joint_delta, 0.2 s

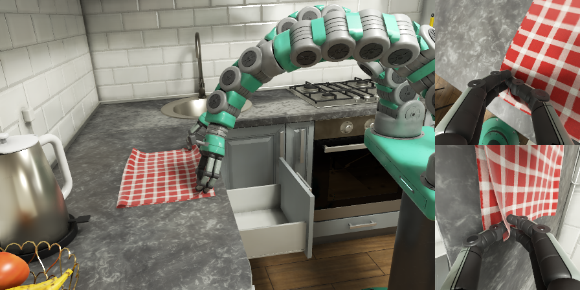R joints -12 15 6 23 38 2 -55, 827 -84 869, 64 21 -74, 70 23 67, 0, tips 0 -7 146, 12 6 148, -12 4 147. L joints -45 13 28 16 101 -22 -20, 747 234 872, 27 46 -85, 59 -77 -23, 0, tips 0 4 146, 12 -1 147, -12 -5 148. Camera 598 1085 1324, 11 -93 -36, -99 -9 -6

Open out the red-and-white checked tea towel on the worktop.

R489493521511484491483500t500512494i500487494m500490496 L509492502513472498536500t500486494i500509496m500512495
